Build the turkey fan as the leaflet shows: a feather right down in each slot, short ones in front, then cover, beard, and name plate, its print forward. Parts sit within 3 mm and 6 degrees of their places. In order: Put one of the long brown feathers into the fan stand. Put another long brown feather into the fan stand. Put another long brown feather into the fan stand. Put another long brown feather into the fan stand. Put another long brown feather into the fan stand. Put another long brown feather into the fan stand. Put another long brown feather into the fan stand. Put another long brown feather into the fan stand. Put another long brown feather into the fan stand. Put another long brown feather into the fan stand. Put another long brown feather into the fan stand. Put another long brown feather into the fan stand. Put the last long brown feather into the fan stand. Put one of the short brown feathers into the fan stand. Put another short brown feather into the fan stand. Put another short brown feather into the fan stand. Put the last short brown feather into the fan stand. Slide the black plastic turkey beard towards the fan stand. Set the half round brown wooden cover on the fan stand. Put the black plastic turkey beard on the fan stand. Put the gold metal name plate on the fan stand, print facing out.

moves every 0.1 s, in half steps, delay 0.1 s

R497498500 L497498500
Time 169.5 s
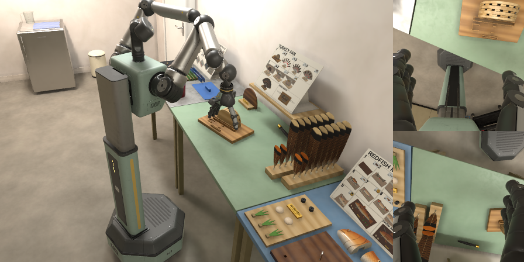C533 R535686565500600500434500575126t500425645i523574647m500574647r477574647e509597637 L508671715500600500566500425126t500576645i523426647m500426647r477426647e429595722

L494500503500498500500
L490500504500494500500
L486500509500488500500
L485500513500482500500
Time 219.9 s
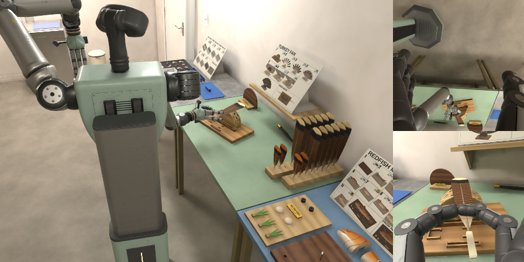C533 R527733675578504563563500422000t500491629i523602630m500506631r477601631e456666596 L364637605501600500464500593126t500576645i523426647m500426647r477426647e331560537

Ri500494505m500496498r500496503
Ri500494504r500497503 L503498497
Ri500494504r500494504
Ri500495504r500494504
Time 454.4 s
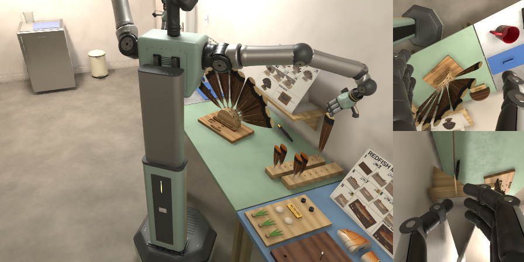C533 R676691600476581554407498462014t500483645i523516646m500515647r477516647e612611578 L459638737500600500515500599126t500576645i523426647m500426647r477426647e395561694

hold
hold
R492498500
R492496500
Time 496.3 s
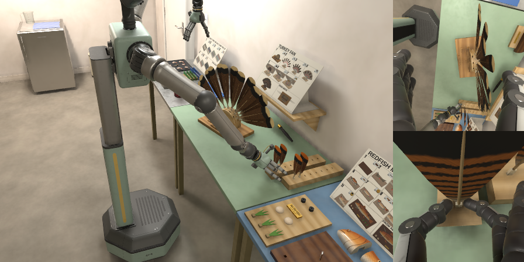C533 R606765576571567523537493407014t500483644i523588641m500515646r477587641e510655551 L502638731500600500588500547126t500576645i523426647m500426647r477426647e430561756

Ri500508494r500509493
Ri500511491r500509493
Rr500507494
Ri500508493
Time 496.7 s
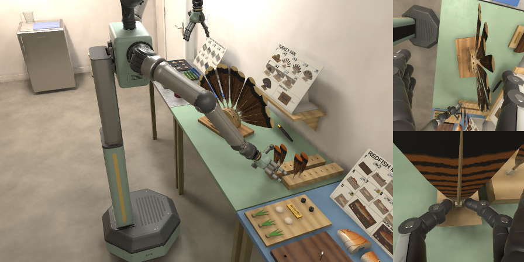C533 R606765576571567523537493407016t500483644i523598633m500516646r477601631e510655551 L502638731500600500588500547126t500576645i523426647m500426647r477426647e430561756

R499496501500502500500
R499496501501504501500i500504497r500503497
R497496503503506500500
R497496503503510500500i500503497
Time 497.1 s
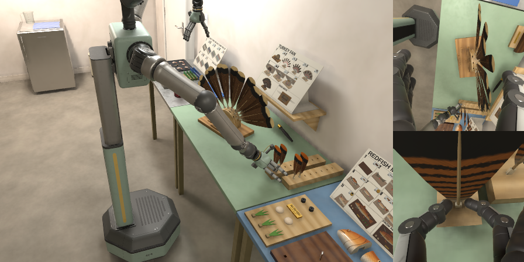C533 R606765576571567522535494406016t500483644i523601631m500516646r477600632e510655551 L502638731500600500588500547126t500576645i523426647m500426647r477426647e430561756

R497496503501512501500
R497494503501512501500
R497496503503512500500
R499496501501508499500
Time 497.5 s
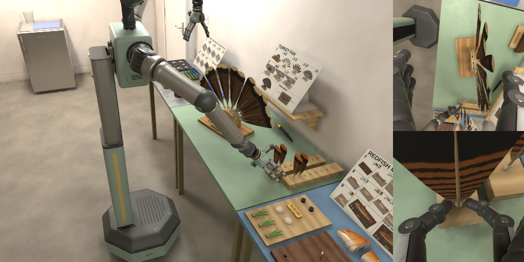C533 R606765576572567517526496404016t500483644i523603629m500516646r477600631e510654551 L502638731500600500588500547126t500576645i523426647m500426647r477426647e430561756

R497498503500504500500
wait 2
R497496500
hold
Rt500502500m500497500r500502498
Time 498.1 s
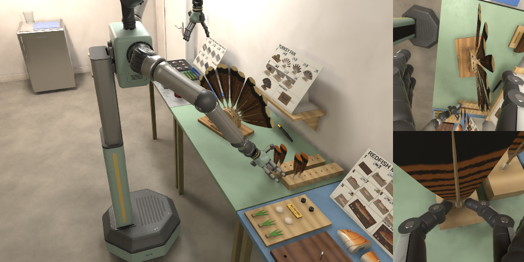C533 R606765576573567515524496403016t500483644i523603629m500516646r477600631e510654551 L502638731500600500588500547126t500576645i523426647m500426647r477426647e430561756

R499498501t500504500m500496500
hold
Rt500501500m500499500
Rt500503499i500499501m500494498r500502498
Rt500500501i500500501m500499500r500503497
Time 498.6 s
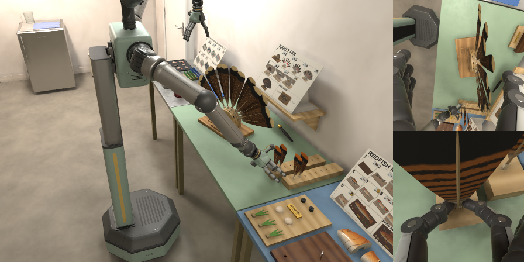C533 R606765576573567515524496403009t500486644i523603629m500513646r477600632e510655551 L502638731500600500588500547126t500576645i523426647m500426647r477426647e430561756

Rt500501500m500498499
Rt500507497i500496503m500489495r500501499
Rt500514494i500494505m500480491r500498502
Rt500515493i500493506m500478489r500495504
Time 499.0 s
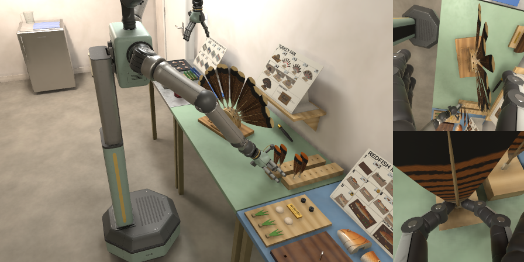C533 R606765576573567515524496403006t500487644i523599632m500510645r477598633e510655551 L502638731500600500588500547126t500576645i523426647m500426647r477426647e430561756

Rt500515493i500495504r500494504
Ri500496503r500494504
Rt500512495i500496503m500483492r500494504
Rt500507497m500490496r500493504
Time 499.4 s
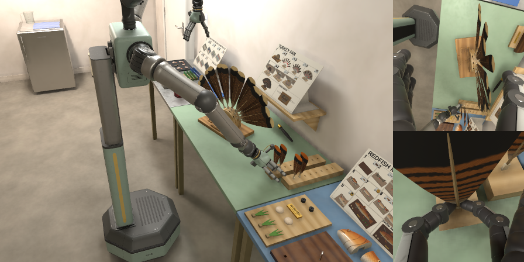C533 R606765576573567515524496403004t500488644i523593638m500509645r477592638e510654551 L502638731500600500588500547126t500576645i523426647m500426647r477426647e430561756

Rt500506498i500497502m500492497r500493504
R496496501r500494503
R496490501t500506498r500494503
R497484500r500495502
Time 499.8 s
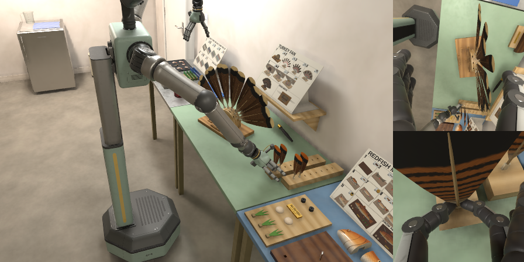C533 R606765576573567515524496403005t500487644i523588640m500510646r477584642e510654550 L502638731500600500588500547126t500576645i523426647m500426647r477426647e430561756

R499478501r500495502
R499474501
R496474501
R494474500
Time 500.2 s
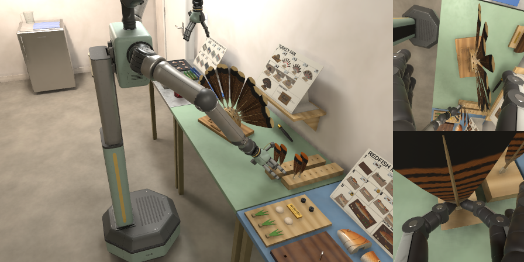C533 R606761577573567515524496403005t500487644i523588641m500510646r477579645e510652549 L502638731500600500588500547126t500576645i523426647m500426647r477426647e429561756

R492474503
R485474504
R475474509m500492497
R465476513
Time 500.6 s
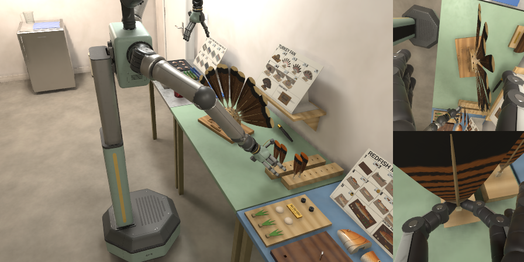C533 R604756577573567515524496403005t500487644i523588641m500510646r477578645e508646544 L502638731500600500588500547126t500576645i523426647m500426647r477426647e430561756

R459476522
R457478530499498499500
R458480543496496499500
R458484554494496497500
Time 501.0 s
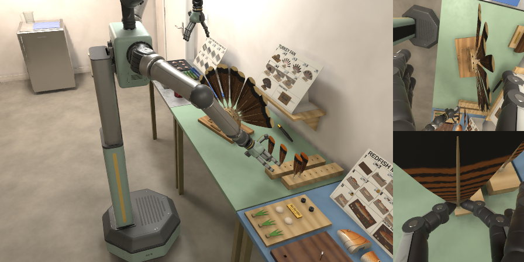C533 R596751582573567515524495403005t500488644i523588641m500510646r477578645e506643539 L502638731500600500588500547126t500576645i523426647m500426647r477426647e430561756

R457484564493496496500e511492511
R456484569493494496500
R457482570491494494500
R457482567491494494500t500505498m500493497
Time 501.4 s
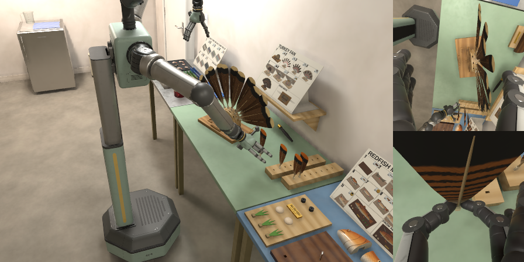C533 R587748596574565514528489405002t500489644i523588641m500508645r477578645e507641541 L502638731500600500588501547126t500576645i523426647m500426647r477426647e430561756

R456482569491494497500m500496499r500501500
R454482570491494497500t500503499i500501499r500502499
R456484571493494496500t500502499i500502498m500497499r500503499
R457484567493494496500r500504498
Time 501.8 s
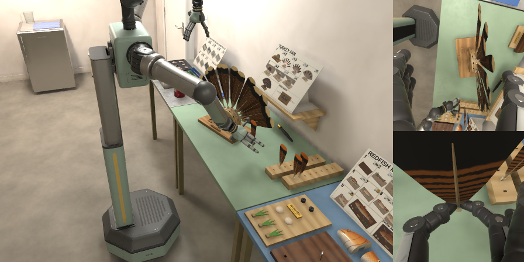C533 R578745610576564514532483407002t500489644i523588640m500509646r477579644e511642546 L502638731500600500588500547126t500576645i523426647m500426647r477426647e430561756

R456482569491494494500t500501500i500500499m500498499r500506497
R456482566491494494500i500498501r500506497
R456486566493494496500i500499500m500498500r500506497
R459488566493494496500i500501499r500505497e526506551
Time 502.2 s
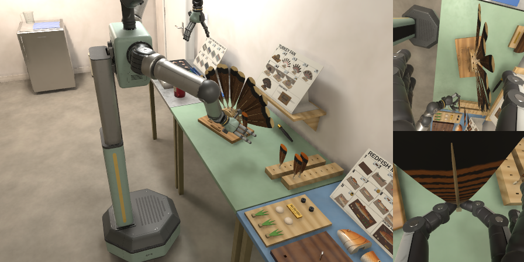C533 R570742623577562513535477409002t500489644i523588639m500509645r477585642e514643551 L502638731500600500588500547126t500576645i523426647m500426647r477426647e430561756

R461490566491496494500i500502499e534500566
R464492563491496494500m500497499e531502572
R467496560491496494500t500502500r500502499e522510566
R470496557491496494500i500501499m500498499e514522561
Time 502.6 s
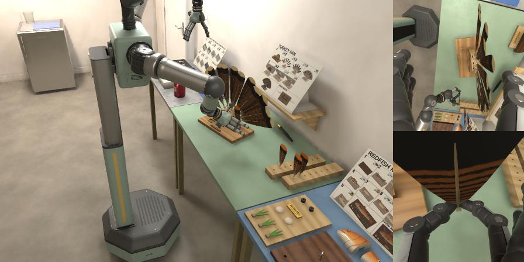C533 R561740639579560512537469412002t500489644i523590639m500509646r477589639e521644567 L502638731500600500588500547126t500576645i523426647m500426647r477426647e430561756

R471500556489498495500i500502499m500499500r500502498e509536556
R473500554490498493500t500501500i500504498r500503498
R474500553491498494500i500504497r500504497e498548548
R474502550491498494500i500503497m500499500r500505497
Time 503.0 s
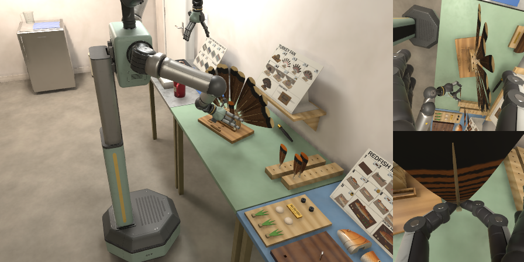C533 R555740651581557510538461416003t500489645i523594637m500509647r477593637e522652578 L502638731500600499588500547126t500576645i523426647m500426647r477426647e430561756

R475500551491498494500i500505496r500504497
R475502548491498494500t500500499
R474502550491498494500i500507494m500500499r500502498
R474502550491498492500
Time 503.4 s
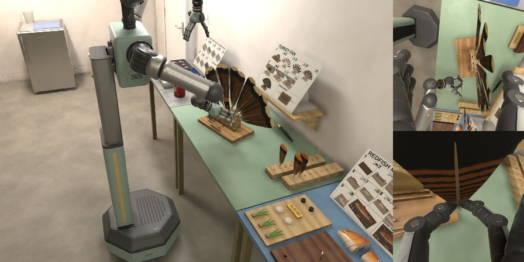C533 R550740662583555508537454419003t500489644i523598634m500510647r477597634e519664586 L502638731500600499588500547126t500576645i523426647m500426647r477426647e430561756

R475502551491496492500i500503498r500502498e485538558
R475500551493496493500
R477500550491498494500t500502500m500496499
R477500550491498494500i500499501r500497503
